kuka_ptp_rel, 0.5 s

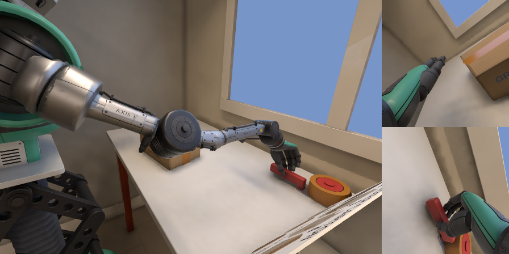R joints 58 23 -25 37 22 -44 -19, 708 -406 42, 9 -40 -91, 98 20 1, 17, tips 20 30 125, 21 64 126, 4 60 124, -12 50 117, -28 59 109. L joints -29 13 2 144 -2 -47 16, 397 235 116, 45 1 -89, -89 -5 -45, 30, tips 55 -104 74, 27 -143 96, 5 -154 102, -18 -145 97, -40 -123 85. Torso joints 292. Base. Camera 40 -648 435, 61 72 -34, 76 -64 1

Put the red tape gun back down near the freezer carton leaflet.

R: PTP_REL {A1 -0.68, A2 0.74, A3 0.35, A4 2.33, A5 0.49, A6 -1.35, A7 0.14}
R: GRIP(20.7)
R: SET_thumb({thumb_x 5.9, thumb_y -15.4, thumb_z 3.7})
R: SET_index({index_x 0.8, index_y 10.7, index_z 2.8})
R: SET_middle({middle_x -0.4, middle_y 5.0, middle_z 1.7})
R: SET_ring({ring_x 1.1, ring_y -5.5, ring_z -4.7})
R: SET_little({little_x 0.0, little_y 2.5, little_z 0.0})
L: PTP_REL {A1 -0.22, A2 0.02, A3 0.10, A4 0.14, A5 0.05, A6 0.12, A7 0.02}
L: GRIP(29.9)
